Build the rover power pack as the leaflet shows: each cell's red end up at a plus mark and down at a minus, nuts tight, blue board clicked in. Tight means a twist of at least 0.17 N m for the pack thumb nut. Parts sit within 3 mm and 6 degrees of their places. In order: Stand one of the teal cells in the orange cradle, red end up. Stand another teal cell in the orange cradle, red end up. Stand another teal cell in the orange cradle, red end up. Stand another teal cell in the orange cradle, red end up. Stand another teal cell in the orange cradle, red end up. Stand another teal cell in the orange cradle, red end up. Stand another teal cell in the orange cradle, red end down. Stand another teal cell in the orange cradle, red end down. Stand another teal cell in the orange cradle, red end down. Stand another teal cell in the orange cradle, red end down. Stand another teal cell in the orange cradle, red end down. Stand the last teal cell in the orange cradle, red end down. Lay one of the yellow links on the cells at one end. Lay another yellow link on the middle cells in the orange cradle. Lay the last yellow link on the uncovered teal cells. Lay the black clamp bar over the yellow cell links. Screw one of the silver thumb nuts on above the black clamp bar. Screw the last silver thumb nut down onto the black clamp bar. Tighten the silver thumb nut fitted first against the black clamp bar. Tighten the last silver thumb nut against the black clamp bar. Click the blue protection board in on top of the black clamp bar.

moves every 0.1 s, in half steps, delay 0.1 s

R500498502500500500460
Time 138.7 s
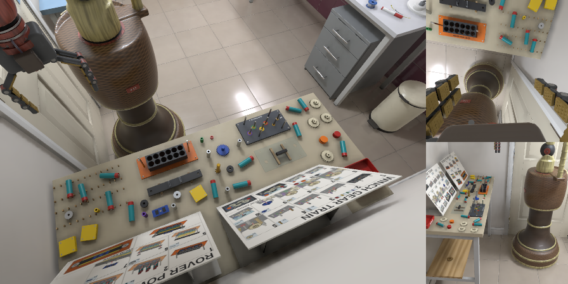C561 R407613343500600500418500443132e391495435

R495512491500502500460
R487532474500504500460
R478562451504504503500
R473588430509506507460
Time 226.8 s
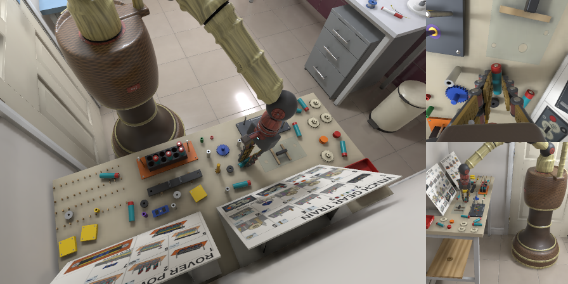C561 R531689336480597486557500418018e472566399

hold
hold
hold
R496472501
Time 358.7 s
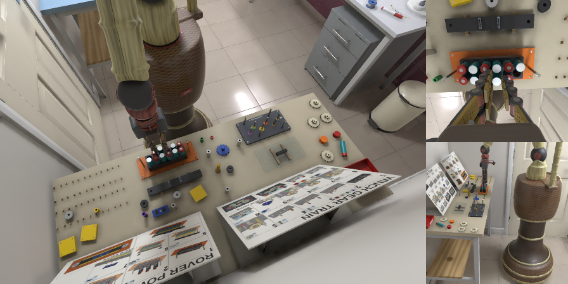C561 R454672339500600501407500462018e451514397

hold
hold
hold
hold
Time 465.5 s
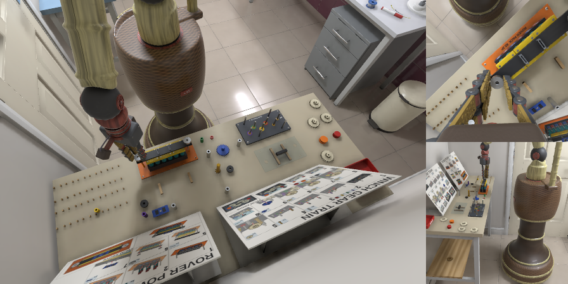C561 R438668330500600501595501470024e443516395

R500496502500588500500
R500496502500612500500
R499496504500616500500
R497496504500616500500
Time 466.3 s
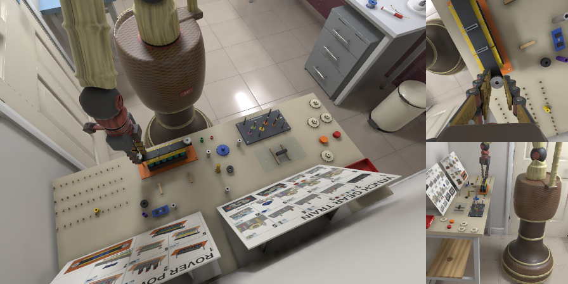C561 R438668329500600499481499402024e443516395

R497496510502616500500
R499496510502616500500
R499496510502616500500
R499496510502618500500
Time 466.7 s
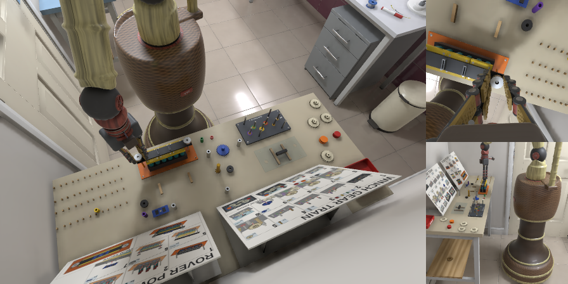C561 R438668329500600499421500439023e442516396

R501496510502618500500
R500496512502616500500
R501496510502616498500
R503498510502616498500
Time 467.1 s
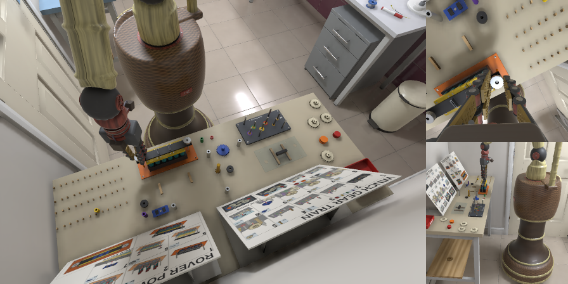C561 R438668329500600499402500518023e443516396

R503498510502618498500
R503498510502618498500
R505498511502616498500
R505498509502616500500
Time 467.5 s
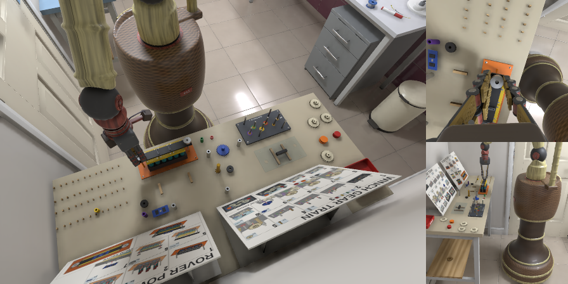C561 R437668329500600500448500585023e443516395

R505498509500616500500
R505498509500616498500
R505498507500618498500
R505498507500618498500
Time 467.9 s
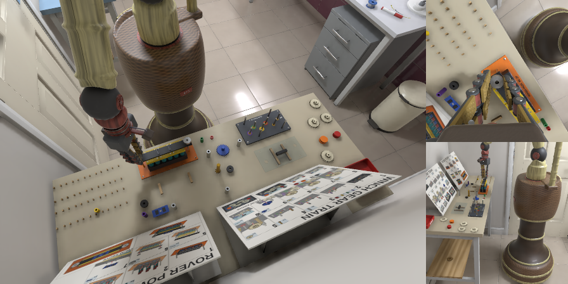C561 R437668330500600500537500593023e443516395

R503498506500616500500
R503498504500616500500
R503498504500610500500
R503498504500570498500
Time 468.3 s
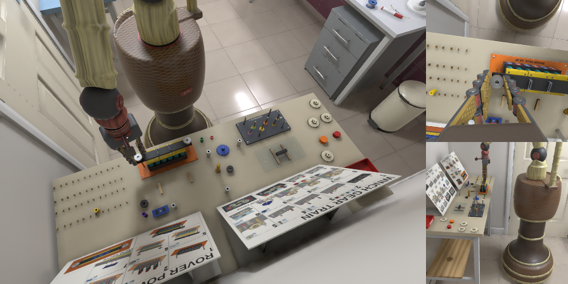C561 R438668330500600500590500544023e443516395

R501498504500528498500
hold
hold
R501498504500500500510
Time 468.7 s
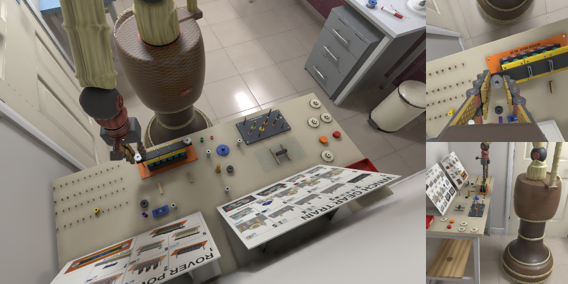C561 R438668330500600500599500514023e443516395

R501498504500500500508
hold
hold
hold
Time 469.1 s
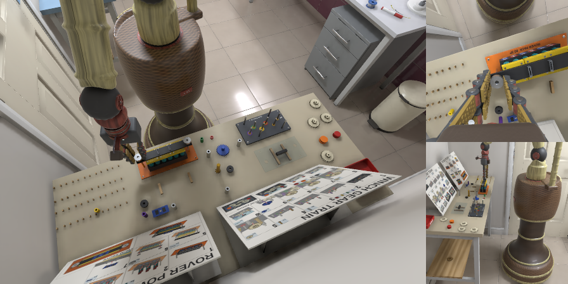C561 R438669330500600500599500514026e443516395

hold
R500496502500492500500
R500496502500454500500
R502496502500412500500
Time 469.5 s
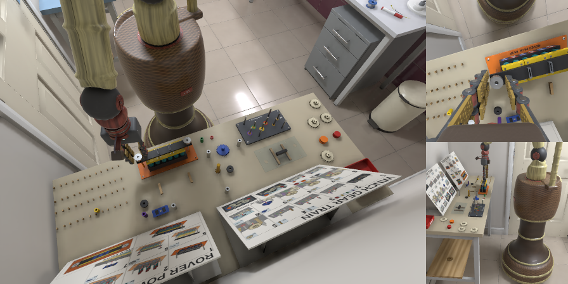C561 R438669330500600500598500519032e443516395

R502496502500388500500
R501496504500384500500
R499496504500384500500
R500496502500384500500
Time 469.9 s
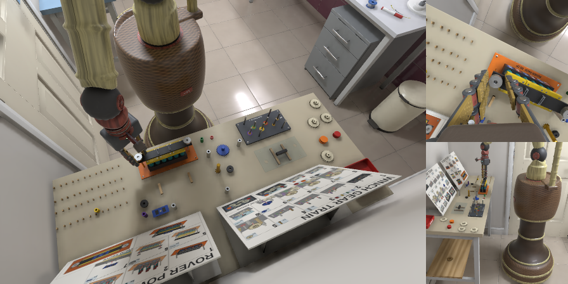C561 R438669330500600500547500588032e443516395

R500496502500384498500
R500496502500384498500
R500496502500384500500
R500496502500384500500
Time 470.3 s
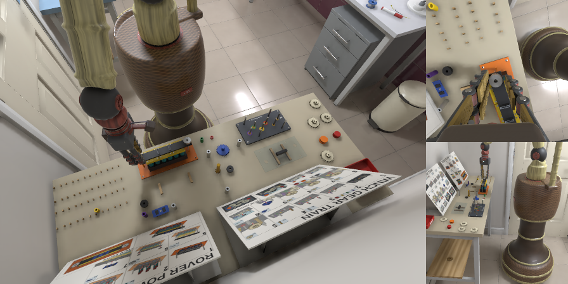C561 R438668330500600500466500594032e442516395

R501498504500384500500
R499498504500384500500
R499496504500384500500
R500496502500386500500
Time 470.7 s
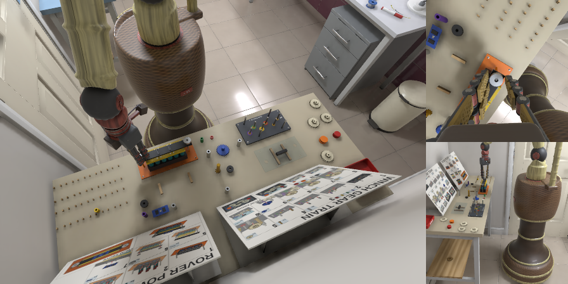C561 R438669330500600500407500538032e443516395

R502496502500386500500
R502496502500384500500
R500496502500384500500
R500498502500384500500
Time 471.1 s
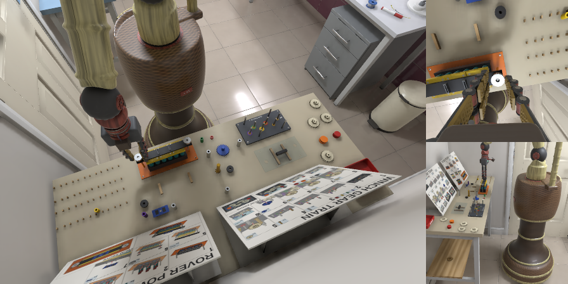C561 R438668330500600500406500467032e443516395

R500498502500384500500
R502496502500384500500
R502496502500384500500
R501496504500384500500
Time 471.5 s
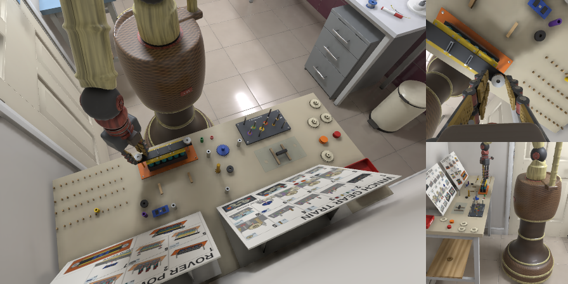C561 R438669330500600500471500404032e443516395

R499496504500384500500
R500496502500384500500
R500496502500384498500
R500498502500384498500
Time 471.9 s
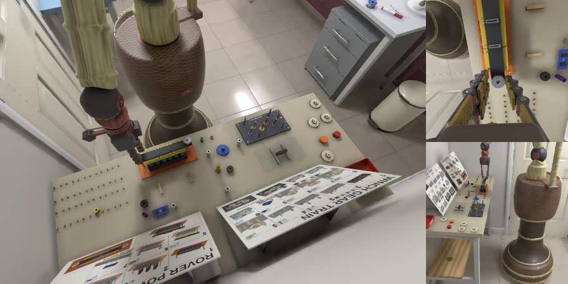C561 R438668330500600500543501410032e443516395

R500496502500384500500
R502496502498392500500
R501496504498432500500
R499498504500474500500
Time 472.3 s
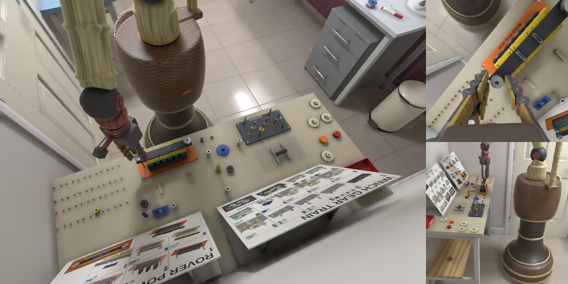C561 R438669330500600500595500468032e443516395

hold
R500496502500500500469
hold
hold
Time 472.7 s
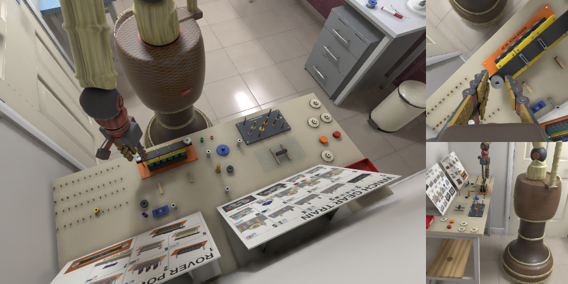C561 R438669330500600500596500470032e443516395

hold
hold
hold
hold
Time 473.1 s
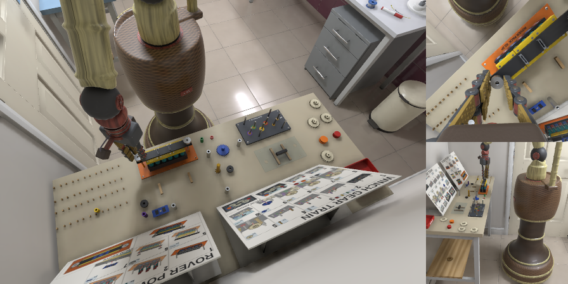C561 R438668330500600500595500470025e443516395

hold
hold
hold
R500496502500508500500
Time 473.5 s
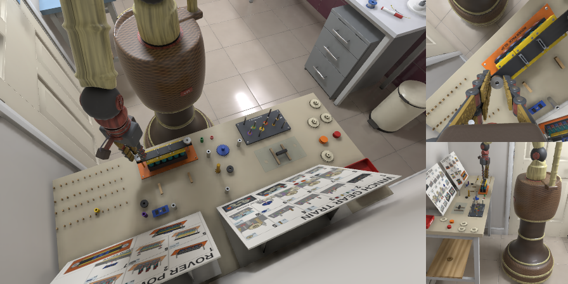C561 R438669330500600500595500470024e443516395

R500496502500546500500
R500496502500588500500
R500498502500612502500
R499498504500616502500
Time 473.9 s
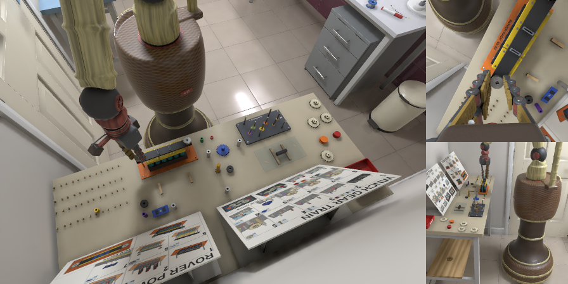C561 R438669330501600500575500434024e442516395

R497498504500616502500
R497496506500616500500
R497498506500618500500
R497498508500618500500
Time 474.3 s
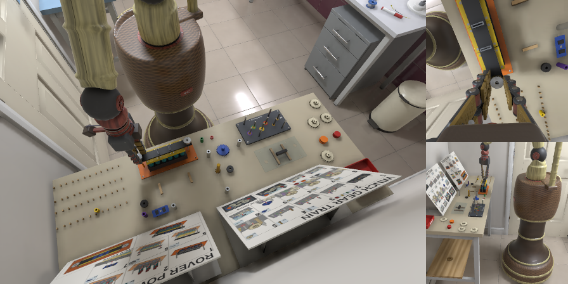C561 R438669330501600500502500400024e443516395

R497498508502618502500
R499498510502616500500
R499498510502616500500
R499498510502618500500
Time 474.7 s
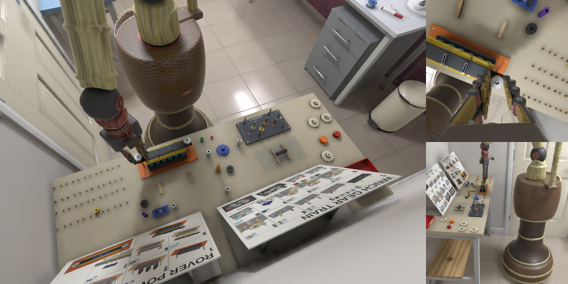C561 R438669329500600499421500439023e442516395

R499498510502618500500
R501498510502616500500
R500498512502616500500
R500498512502616498500
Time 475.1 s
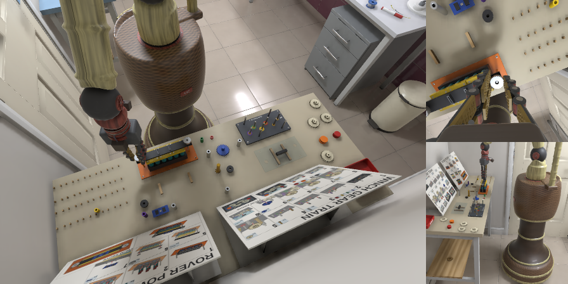C561 R438669329500600499400500508023e443516395

R503498510502618498500
R503498510502618498500
R503498510502616500500
R505498511502616500500
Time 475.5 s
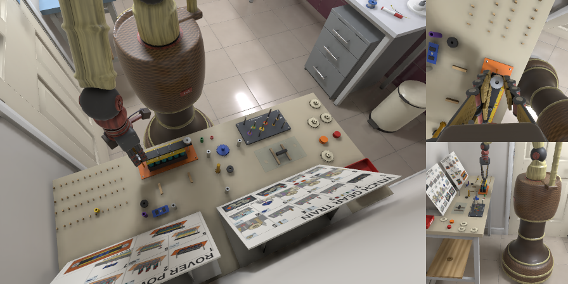C561 R437669329500600499439500579023e442516395

R505498509502618498500
R505498509500618498500
R505498509500616498500
R505498507500616500500
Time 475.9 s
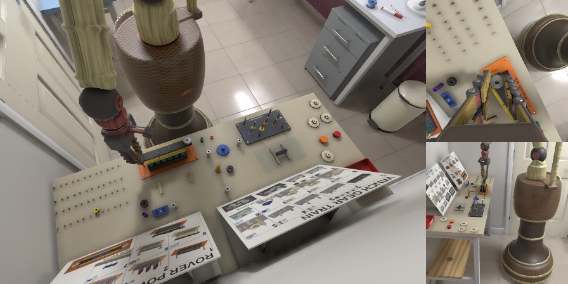C561 R437669330500600500518500598023e443516395

R505498507500616500500
R503498506500616498500
R503498506500618498500
R503498504500610500500
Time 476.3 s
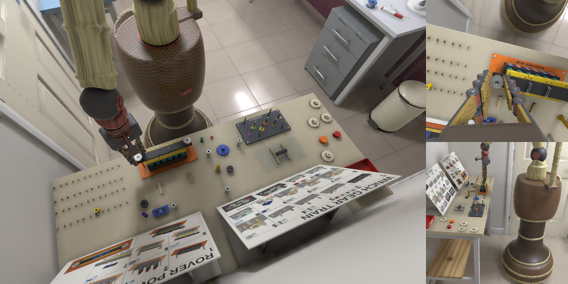C561 R437669330500600500590500544023e443516395

R503498504500570500500
R503498504500528500500
hold
hold
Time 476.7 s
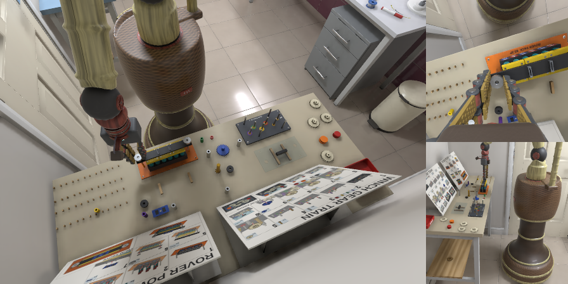C561 R438669330500600500599500514023e443516395

R500496502
hold
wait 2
R502496502500500500510
R502496502500500500508
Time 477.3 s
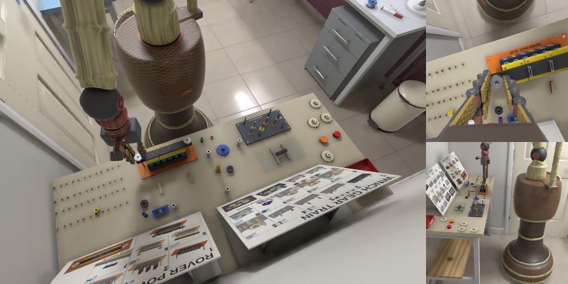C561 R438669330500600500599500514023e443517395

hold
hold
hold
R499498504
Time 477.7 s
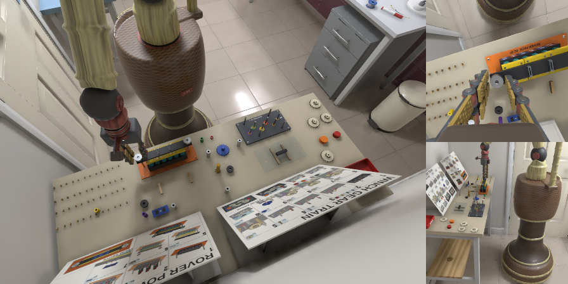C561 R438669330500600500599500514034e443517395

R499498504500498500500
R499498504500462500500
R501496504500418500500
R501496504500392500500
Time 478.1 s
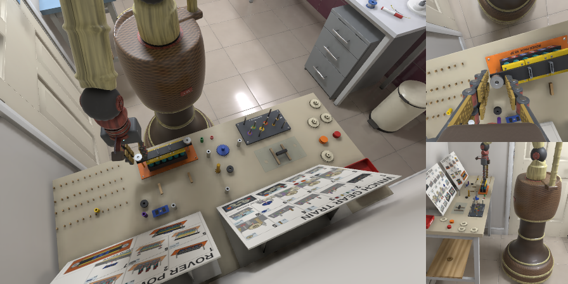C561 R438669330500600500597500524032e443517395

R501496504500384500500
R500498502500384498500
R500498502500384498500
R500496502500384500500
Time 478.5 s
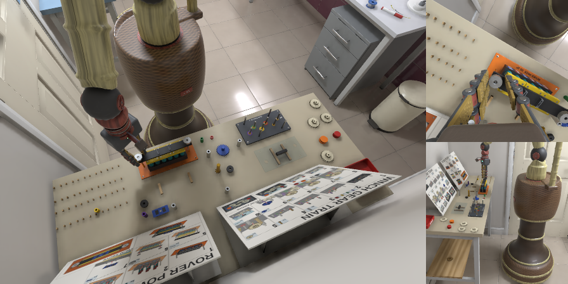C561 R438669330500600500550500586032e443517395

R501496504500384500500
R501496504500384500500
R500496502500384500500
R500496502500384500500
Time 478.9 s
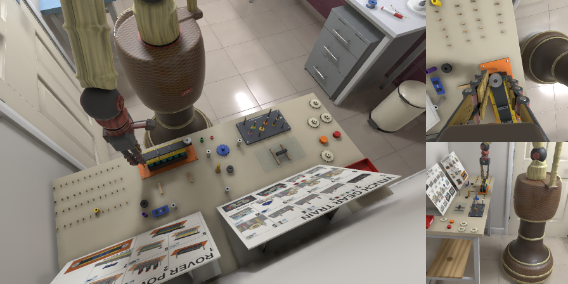C561 R438669330500600500470500595032e443517395

R500496502500384500500
R499498504500384500500
R500496502500384500500
R502496502500384500500
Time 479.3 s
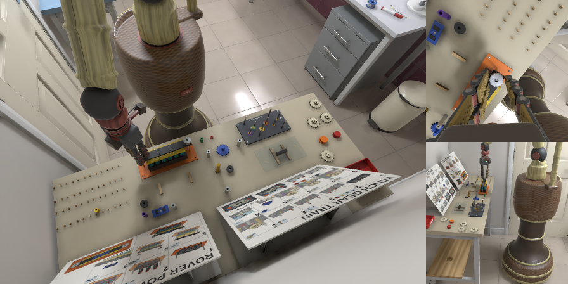C561 R438669330500600500405500532032e443516395

R502496502500384500500
R500498502500384500500
R500498502500384500500
R500496502500384500500
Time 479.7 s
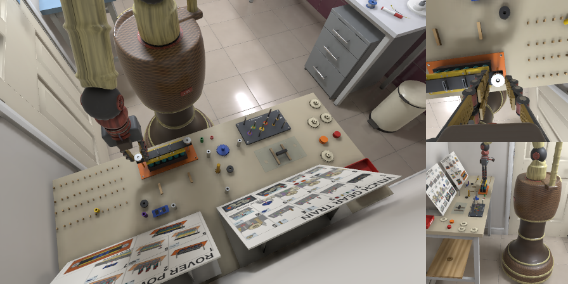C561 R438669330500600500408500460032e443516395

R501496504500384500500
R501496504500384500500
R500496502500384500500
R500496502500384500500
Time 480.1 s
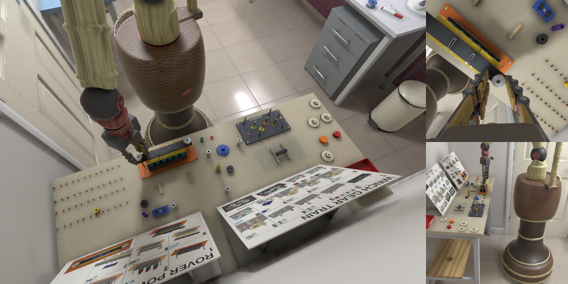C561 R438669330500600500468500405032e443516395

R500496502500384500500
R502498502500384500500
R502498502500384500500
R500496502500384500500
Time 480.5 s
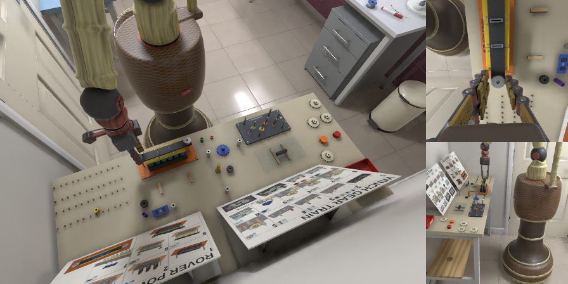C561 R438669330500600500558500418032e443517395

R499496504500388500500
R499496504500422500500
R501496504500466500500
hold
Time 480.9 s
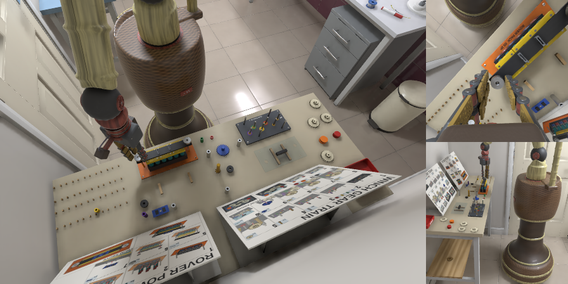C561 R438669330500600500595500468032e443516395

R500496502500500500469
hold
hold
hold
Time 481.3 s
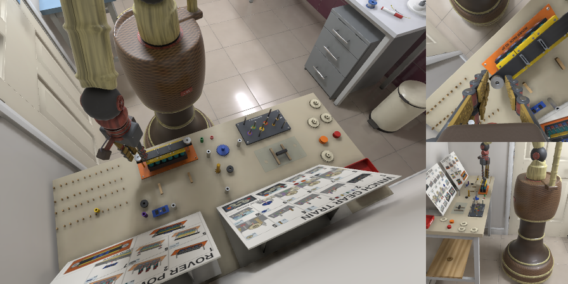C561 R438669330500600501596501471032e443516395

hold
hold
hold
hold
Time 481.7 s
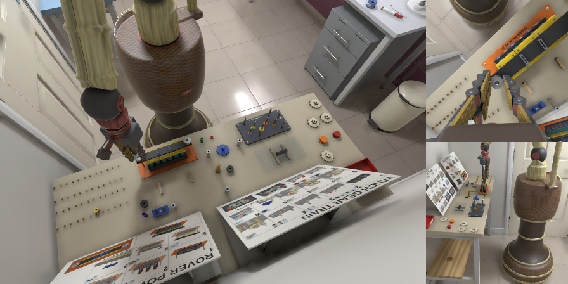C561 R438669330500600501596500471024e443516395

R500496502500502500500
R500496502500532500500
R500496502500570500500
R499496504498594500500
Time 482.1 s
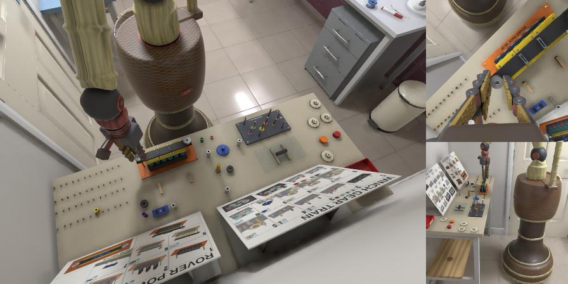C561 R438669330500600501590500457024e443517395

R499496504498600500500
R499496504500600500500
R497496504502600500500
R497496506500602500500
